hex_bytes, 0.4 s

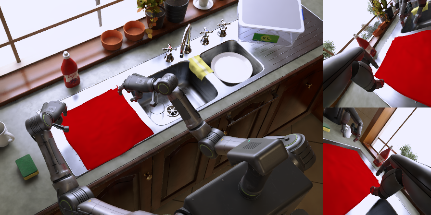R -110 1423 1100, -34 93 16, -87 -38 31, 25, tips 18 26 148, 18 86 149, 8 52 89, -12 48 79, -26 46 71. L -382 1423 961, 1 98 20, -14 20 -97, 25, tips 18 -25 148, 18 -85 149, 7 -52 88, -12 -48 78, -26 -46 71. Camera 1675, 3 81 59, 100 -4 0

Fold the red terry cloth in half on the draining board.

9E85866F995C8F54EAC87800800800800800800800800800800800800800800800AE0AB47697AB865A82C71800800800800800800800800800800800800800800800
